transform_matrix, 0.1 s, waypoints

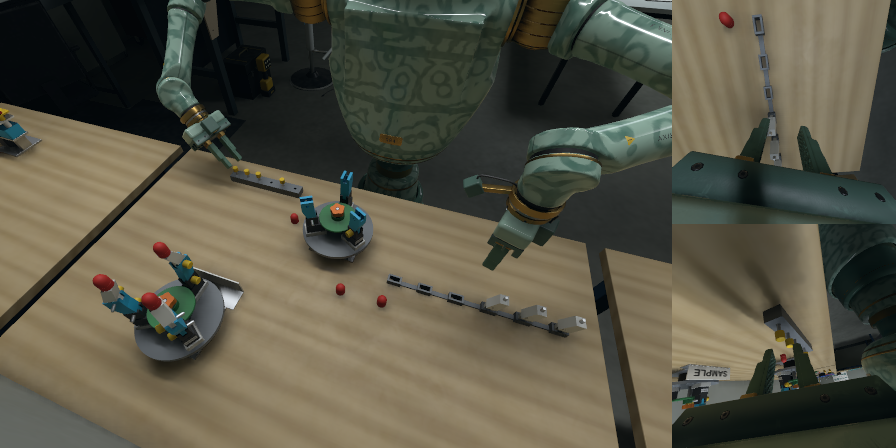R 313 -392 68, 18 69 -71, -97 25 0, 25. L 447 264 146, 0 0 -100, -95 31 -1, 40. Base. Camera 825 109 615, -58 -23 -79, -35 94 -2
right matrix: -0.175 -0.969 0.175 0.313 -0.684 0.248 0.686 -0.392 -0.708 0.000 -0.706 0.068; gripper: 0.025
left matrix: -0.311 -0.951 0.005 0.447 -0.951 0.311 -0.005 0.264 0.003 -0.006 -1.000 0.146; gripper: 0.040
base: 0.000 0.000 0.000

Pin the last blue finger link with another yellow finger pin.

right matrix: -0.172 -0.969 0.178 0.312 -0.677 0.248 0.693 -0.393 -0.716 -0.001 -0.698 0.069
left matrix: -0.097 -0.995 0.004 0.464 -0.995 0.097 0.005 0.320 -0.005 -0.004 -1.000 0.128
base: 0.000 0.001 0.001
